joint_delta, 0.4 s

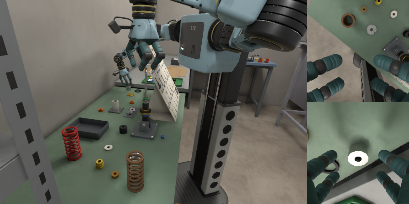R joints 74 73 -123 49 -72 64 -135, 307 -668 65, -26 -8 -96, 33 -94 -1, 58, tips 19 -37 131, 19 37 131, -19 37 131, -19 -38 131. L joints 104 66 -83 117 -75 105 -25, 400 258 395, 0 0 -100, 20 -98 0, 37, tips 19 26 111, 19 -26 111, -19 -26 111, -19 26 111. Torso joints 745. Base. Camera 522 731 511, -29 -87 -40, -95 30 3

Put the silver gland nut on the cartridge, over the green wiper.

R488490500484509492489501t500500500i500501500m500501500r500500500 L500499500500500500500501t500499500i500500500m500500500r500500500 B500500500
